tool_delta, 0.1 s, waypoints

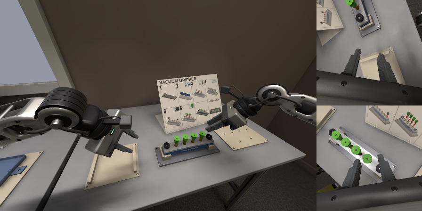R 214 291 337, -53 80 28, 47 1 88, 36. L -88 280 239, 41 85 34, -31 48 -82, 36. Base. Camera 434, 0 50 87, 100 0 0

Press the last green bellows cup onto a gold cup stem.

R491510480488499516500 L500500500499500500500 B500500500
